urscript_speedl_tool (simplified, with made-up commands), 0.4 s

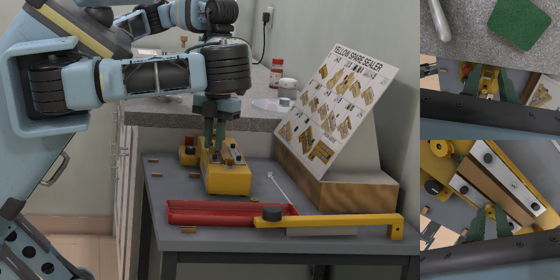R 47 449 1674, 0 100 0, 87 0 -50, 18. L 43 350 1909, 0 100 0, 100 0 9, 30. Base. Camera 536, 2 25 97, 100 -9 0

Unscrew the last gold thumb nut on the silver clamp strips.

right: speedl(in_tool([0.001, 0.000, -0.001, 0.00, 0.00, -2.22]), a=5)
right: rq_move(232)
left: speedl(in_tool([0.000, 0.000, 0.000, 0.00, 0.00, 0.00]), a=5)
left: rq_move(185)
set_base([0.000, 0.000, 0.000])
